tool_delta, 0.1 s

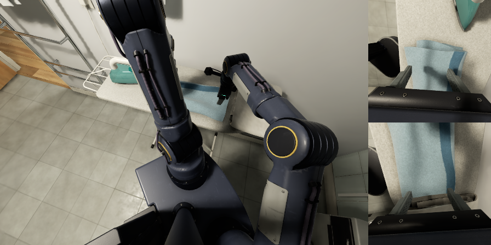R 179 580 436, 3 98 21, 29 -21 93, 80. L -75 586 497, 1 100 2, 30 -2 95, 80. Camera 1583, 0 90 44, 100 0 0

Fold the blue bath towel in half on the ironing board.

R504467477507498501500 L496469482493500500500
